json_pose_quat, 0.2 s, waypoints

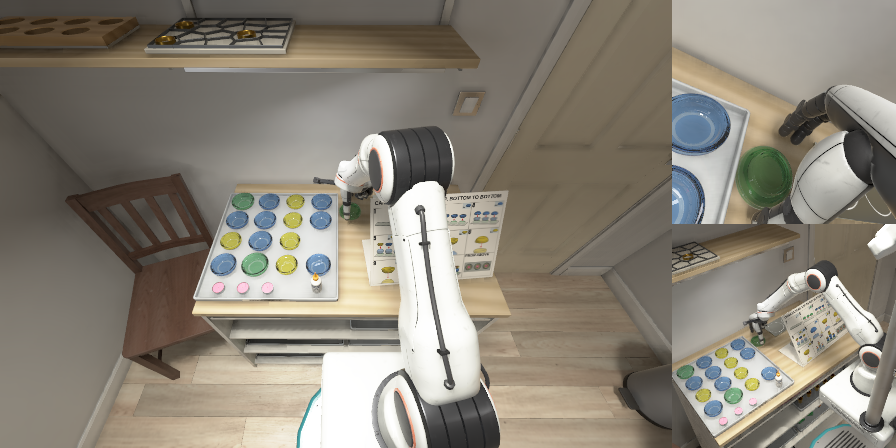R 762 96 50, 0 0 -100, 96 -27 0, 106, tips 21 3 177, 33 130 178, 9 130 178, -14 57 94, -30 56 84. Base. Head 0 50. Camera 19 157 828, 64 0 -77, 0 -100 0
{"arm": {"position": [0.762, 0.096, 0.050], "rotation": [0.001, 0.796, 0.606, 0.000], "gripper": 0.106, "thumb": [0.021, 0.003, 0.177], "index": [0.033, 0.130, 0.178], "middle": [0.009, 0.130, 0.178], "ring": [-0.014, 0.057, 0.094], "little": [-0.030, 0.056, 0.084]}, "base": [0.000, 0.000, 0.000], "head": [-0.001, 0.881]}

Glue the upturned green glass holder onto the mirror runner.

{"arm": {"rotation": [0.001, 0.795, 0.606, 0.002], "index": [0.033, 0.129, 0.178]}}
